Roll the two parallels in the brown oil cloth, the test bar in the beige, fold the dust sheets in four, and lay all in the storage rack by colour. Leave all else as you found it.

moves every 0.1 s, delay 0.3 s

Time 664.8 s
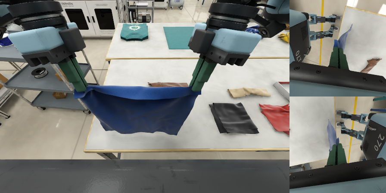C552 R529554296487596476521479405003e607518285 L460553296514596475502525597002e384524285 E500552

R501511508501501500500 L500512509501500500500
R501518515502503500500 L500519516502500500500
R501522522504503500500 L500523523504500500500
R501522527504502500500 L499524528505499501500
R501519531505502500500 L498521532505499501500
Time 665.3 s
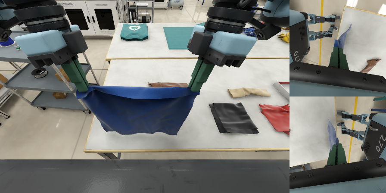C552 R530557299486596477519480404003e608520286 L460556298514596476502524597002e384527286 E500552

R501519533506501500500 L499520533505499500500e505506505
R501519533506501500500 L500520533506499500500
R500521531506501500500 L500521531507499500500
R499523529507501500500 L500524527507499500500
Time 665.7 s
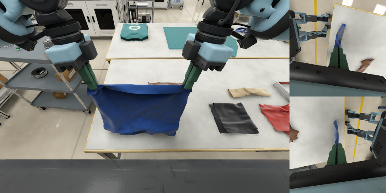C552 R530566311486598483516485402003e606525288 L460566311513597482501518598002e386531288 E500552

R500527526507501500500 L500527524507499500500
R501528525507501500500 L501529523507499500500
R500529524506501500500 L501529523506499500500
R498528524506501500500 L500528524506499500500
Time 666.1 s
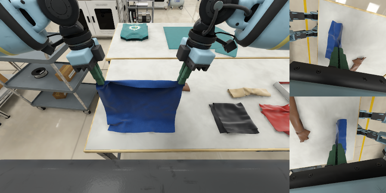C552 R530576324486599492515494401003e604530291 L460576324514599491499509600002e387536290 E500552

R497528524506501500500 L499528524506499500500e504510503
R498528523506501500500 L500528524506499500500e505509503
R498528523506501500500 L501528524506499500500
R499528521505501500500 L502528523505500500500
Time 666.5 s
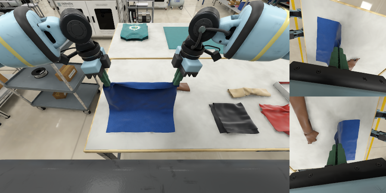C552 R530588335486599501514503401003e602536293 L460589334513599500498500600002e389541291 E500552

R500522517504500500500 L501522518504500500500
R501514511503500500500 L500513512503499499500
R501507505 L499506505
L499502501501500500500
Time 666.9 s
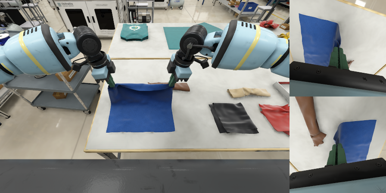C552 R529601344486599508513510401003e599541295 L461601344513599507498493600002e392547293 E500552

hold
hold
hold
hold
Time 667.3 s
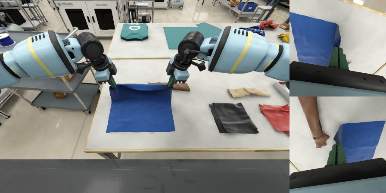C552 R530603347486599510513512402003e599542295 L460604346514599510497490599002e392548293 E500552

R500502494498500500500 L501501495497501500500
R500504487495500500500 L501503488494502500500
R500508478491500500500e502501499 L500506479492502500500
R500512472489501500500e503502499 L498509472491502500500
R499513470491501499500 L498512470491502501500
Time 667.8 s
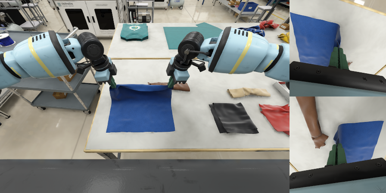C552 R530604344486599507513509401003e599543295 L461604344514599505498495600002e392548293 E500552

R499514469492500499500 L497515470491501501500e494504496
R500515470492499499500 L498515471492501501500
R501518471492500499500 L498517472493501501500
R500520474494500499500 L498519474494501501500
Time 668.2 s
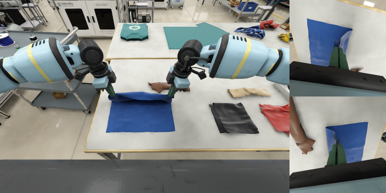C552 R529609331487599493512495401003e601544294 L460609331513599492501508600002e390550291 E500552

R500522476495500499500 L498520476495501501500
R500524479495501499500 L499522479495500501500
R500525481496501499500 L500525482496500501500
R499528485500501498500 L500528486500500501500
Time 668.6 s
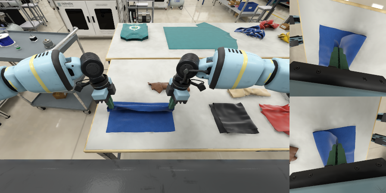C552 R529618319488598484512485402003e602549293 L459617320511598483502516599002e387554289 E500552

R499530488505502497500 L501529489505500502500
R500524493509502497500 L500525493509499503500e498506497
R501516497512502497500 L501517496512499503500
R501508500511501498500 L501509499511499502500
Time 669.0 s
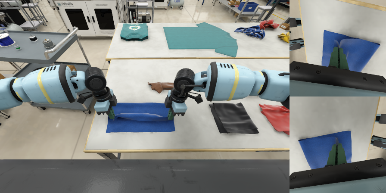C552 R529630312491598484509485402003e602554292 L459629313509598483502517599002e387560288 E500552

R500504500508501499500 L500505500508500502500
R500501501504500499500 L500502501504500501500
R500501500501500499500
L500500500
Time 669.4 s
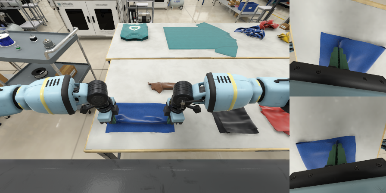C552 R529635312494600499507500400003e603556292 L459634313506600499500501600002e386561287 E500552

R500500500
hold
R500499500497500500500 L500499500498500500500
R500497500494500500500 L499497500495500500500
R501494501491499501500 L499494501491501500500
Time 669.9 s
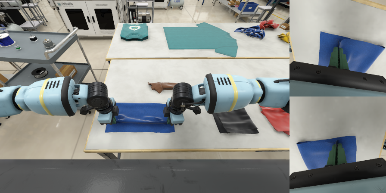C552 R529635312495600500507501400003e602555292 L459634313506600499500501600002e386561287 E500552

R501491502488499501500e496495503 L499491501487501499500
R501490502486499501500e494496504 L499490500485501499500
R501490500485499501500e494499504 L499491500485501499500
R501490500485499501500 L499491500486501499500
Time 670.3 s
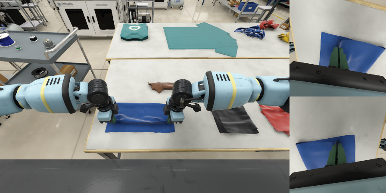C552 R530633312494599490508490401003e601555293 L459632313506599489501510599002e388560288 E500552

R501490501486499501500 L499490500487501499500
R500492500489499501500 L499492500489501499500
R500495500492499501500 L499496500492500499500
L499498500
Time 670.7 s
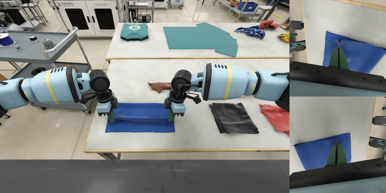C552 R530628312493595468510469405003e598554295 L459628312507595468503532595002e391560291 E500552

L500499500499500500500
hold
hold
hold
